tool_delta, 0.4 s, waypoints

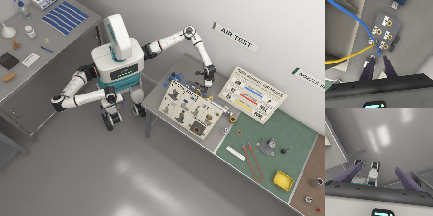R -209 1531 714, 0 100 0, -89 0 -45, 128. L 464 1617 967, 10 100 -1, 6 0 100, 34. Base. Camera 2592, 7 90 44, 100 -8 0

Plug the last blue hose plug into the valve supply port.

L504503567500500499487 B500500500
